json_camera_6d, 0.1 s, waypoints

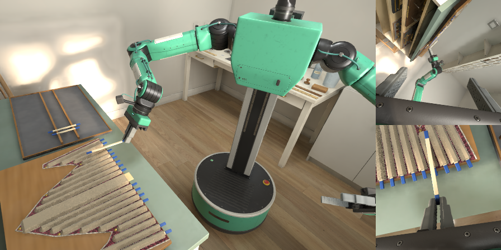R -237 53 849, -48 84 25, -58 -51 64, 7. L 424 213 629, -98 -12 18, -12 -37 -92, 110. Base. Camera 628, 8 -81 -57
{"right": {"position": [-0.237, 0.053, 0.849], "rotation": [-0.664, -0.163, -0.730, -0.575, -0.512, 0.638], "gripper": 0.007}, "left": {"position": [0.424, 0.213, 0.629], "rotation": [-0.177, 0.921, -0.347, -0.122, -0.371, -0.921], "gripper": 0.110}, "base": [0.000, 0.000, 0.000]}

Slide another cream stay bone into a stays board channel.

{"right": {"position": [-0.119, 0.114, 0.777], "rotation": [-0.648, -0.151, -0.747, -0.601, -0.501, 0.623], "gripper": 0.000}, "left": {"position": [0.424, 0.213, 0.629], "rotation": [-0.177, 0.921, -0.347, -0.122, -0.371, -0.921], "gripper": 0.110}, "base": [0.000, 0.001, 0.000]}
